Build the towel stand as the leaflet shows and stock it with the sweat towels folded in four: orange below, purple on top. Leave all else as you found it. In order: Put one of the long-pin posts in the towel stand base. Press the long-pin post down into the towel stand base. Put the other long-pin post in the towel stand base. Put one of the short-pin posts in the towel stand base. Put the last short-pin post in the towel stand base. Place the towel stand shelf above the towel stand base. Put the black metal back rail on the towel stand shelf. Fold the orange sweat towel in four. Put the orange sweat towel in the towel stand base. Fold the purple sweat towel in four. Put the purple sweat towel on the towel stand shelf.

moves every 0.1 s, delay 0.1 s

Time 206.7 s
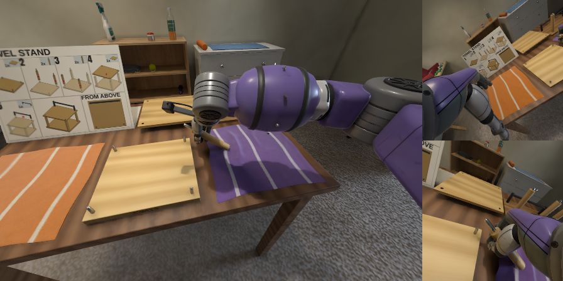C540 R487576345483599501505500600000t514543622i521550625m504550623r488553620e569531306 L383515258499600500520500402096t515512623i521394624m504394625r487393622e374529198 E488540

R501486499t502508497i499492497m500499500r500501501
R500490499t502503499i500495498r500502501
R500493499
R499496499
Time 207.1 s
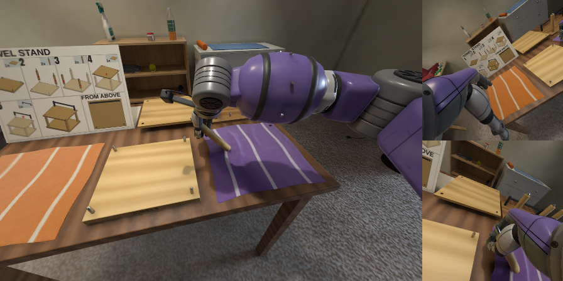C540 R487572345483599501505500600000t514541623i521550625m504550624r488555621e569528306 L383515258499600500520500402096t515512623i521394624m504394625r487393622e374529198 E488540

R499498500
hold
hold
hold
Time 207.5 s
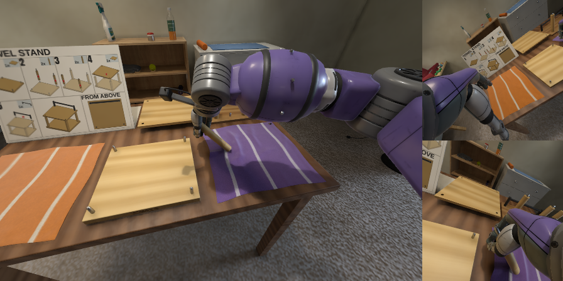C540 R487571345483599501505500600000t514541623i521550625m504550624r488555621e568528306 L383515258499600500520500402096t515512623i521394624m504394625r487393622e374529198 E488540

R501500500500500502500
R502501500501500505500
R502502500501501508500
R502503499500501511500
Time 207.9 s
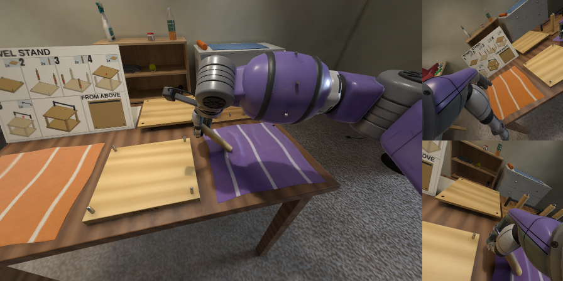C540 R487571345479598501505500600000t514541623i521550625m504550624r488555621e570529305 L383515258500600500520500402096t515512623i521394624m504394625r487393622e374529198 E488540

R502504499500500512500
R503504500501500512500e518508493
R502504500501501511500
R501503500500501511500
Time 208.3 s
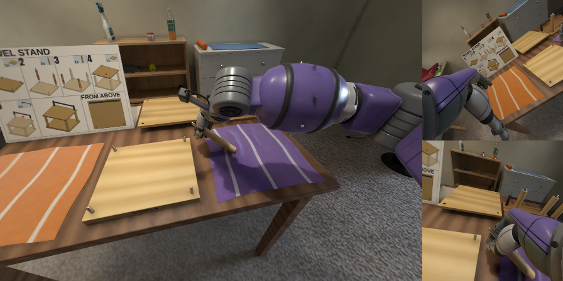C540 R487572345463593503506500600000t514541623i521550625m504550624r488555621e577532302 L383515258500600500520500402096t515512623i521394624m504394625r487393622e374529197 E488540

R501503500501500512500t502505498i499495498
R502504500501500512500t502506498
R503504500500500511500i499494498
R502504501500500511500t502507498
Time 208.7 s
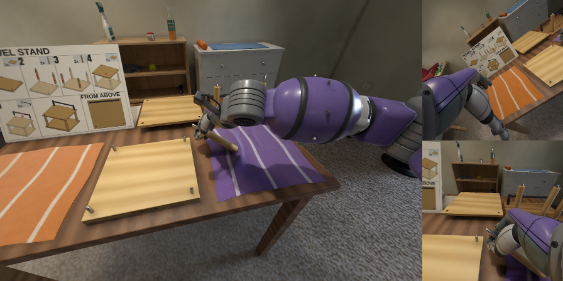C540 R488573345446584503506500600000t514541623i521550625m504550624r488555621e585538298 L383515258500600500520500402096t515512623i521394624m504394625r487393622e374529198 E488540

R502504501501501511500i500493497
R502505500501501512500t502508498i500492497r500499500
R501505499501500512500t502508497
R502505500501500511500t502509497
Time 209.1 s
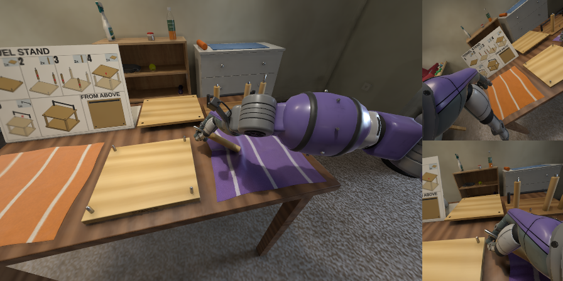C540 R488575345434575505507500600000t514541623i522549625m504550624r488554621e589542295 L383515258500600500520500402096t515512623i521394624m504394625r487393622e374529198 E488540

R502504500500501511500i498492497m500499500
R502504500500501512500r500499500
R501503500501500510500m501498500
R501503500501500508500t503506498i499493497m501499500
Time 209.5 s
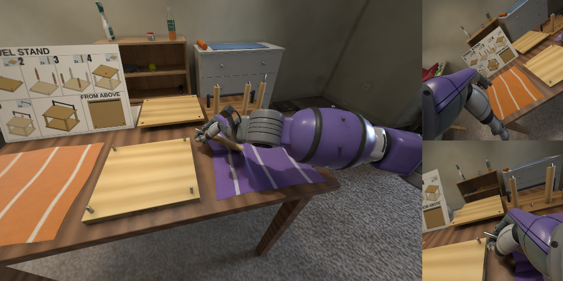C540 R488576345423564506508500600000t514541623i521549625m504550624r488554621e593547291 L383515258500600500520500402096t515512623i521394624m504394625r487393622e374529198 E488540

R500502500500500506500
R500502500500500504500
R501501500500501502500t502506498i499496498
hold
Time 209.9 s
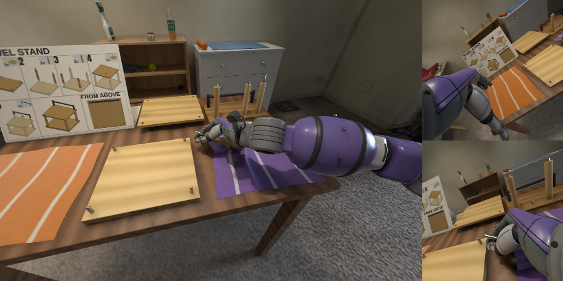C540 R488577345418558506508500600000t514541623i521549625m505550624r488553621e594550289 L383515258500600500520500402096t515512623i521394624m504394625r487393622e374529198 E488540

Rt502507498
Rt502506498
hold
R499501499500499497500
R499502499500499494500
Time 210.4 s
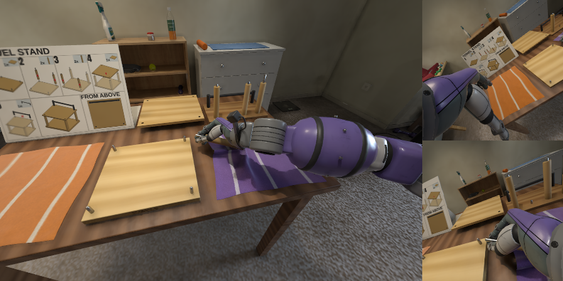C540 R488577345418557507508500600000t514541623i520550625m505550624r488553621e595550289 L383515258499600500520500402096t515512623i521394624m504394625r487393622e374529198 E488540

R499502500500499491500
R499503500499499489500
R499503500499500489500e491488510
R499504501499500488500
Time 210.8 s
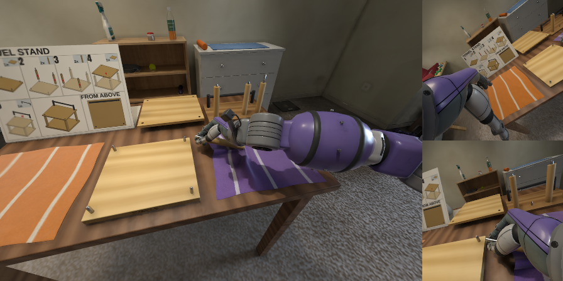C540 R488578345426567505507500600000t514541623i520550625m505550624r488553621e592547291 L383515258499600500520500402096t515512623i521394624m504394625r487393622e374529198 E488540

R499504501499499488500
R498504500500499488500
R498504500500499488500
R498503500499499488500
